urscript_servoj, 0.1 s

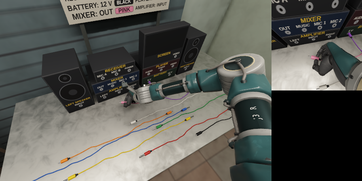R joints 91 27 -127 97 40 -29 128, 561 38 65, -11 56 -82, 97 -11 -20, 2, tips 18 34 106, 19 57 108, 6 45 63, -10 42 56, -22 41 51. Torso joints 713. Base. Camera 133 -6 652, 67 -3 -74, -5 -100 0
servoj([1.5941, 0.4760, -2.2086, 1.6947, 0.6921, -0.4995, 2.2334])
rq_move(250)
set_thumb([0.018, 0.034, 0.106])
set_index([0.019, 0.057, 0.108])
set_middle([0.006, 0.045, 0.063])
set_ring([-0.010, 0.042, 0.056])
set_little([-0.022, 0.041, 0.051])
set_torso([0.713])
set_base([0.000, 0.000, 0.0000])

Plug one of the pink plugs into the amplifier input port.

servoj([1.5951, 0.4507, -2.1625, 1.6971, 0.8102, -0.6533, 2.3486])
rq_move(255)
set_thumb([0.020, 0.049, 0.097])
set_index([0.022, 0.043, 0.099])
set_middle([0.006, 0.045, 0.062])
set_ring([-0.011, 0.042, 0.056])
set_little([-0.021, 0.041, 0.051])
set_torso([0.709])
set_base([0.000, 0.000, -0.0001])
